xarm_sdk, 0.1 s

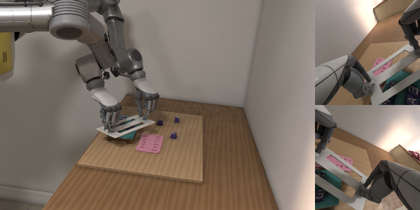R 478 160 937, 0 0 -100, 91 -42 0, 2, tips 16 35 134, 18 58 136, 7 48 68, -11 46 60. L 555 329 939, 0 0 -100, -91 42 0, 2, tips 16 -35 134, 18 -58 135, 7 -48 68, -11 -47 60. Base. Camera 901 -885 1431, -22 92 -33, 96 27 9
right.set_servo_cartesian([478.2, 160.4, 937.3, 179.9, 0.3, 65.2])
right.set_gripper_position(19)
right.move_thumb(15.9, 34.5, 134.2)
right.move_index(18.3, 57.7, 135.6)
right.move_middle(6.7, 48.5, 67.6)
right.move_ring(-10.7, 46.0, 60.4)
left.set_servo_cartesian([555.4, 328.8, 939.1, -179.9, -0.2, -114.6])
left.set_gripper_position(19)
left.move_thumb(16.0, -34.7, 133.9)
left.move_index(18.4, -58.0, 135.3)
left.move_middle(7.0, -48.4, 67.9)
left.move_ring(-10.7, -47.0, 60.2)
base.move(0.0, 0.0, 0.0)

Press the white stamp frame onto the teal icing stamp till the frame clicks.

right.set_servo_cartesian([480.6, 170.5, 937.6, 180.1, 0.3, 70.2])
right.set_gripper_position(0)
right.move_thumb(18.9, 46.5, 131.2)
right.move_index(19.6, 46.8, 131.6)
right.move_middle(6.7, 47.9, 67.8)
right.move_ring(-10.7, 47.0, 60.4)
left.set_servo_cartesian([542.4, 343.5, 938.6, -179.9, -0.2, -109.7])
left.set_gripper_position(0)
left.move_thumb(15.9, -46.5, 130.7)
left.move_index(19.6, -47.9, 132.0)
left.move_middle(6.9, -48.2, 68.0)
left.move_ring(-10.7, -46.4, 60.3)
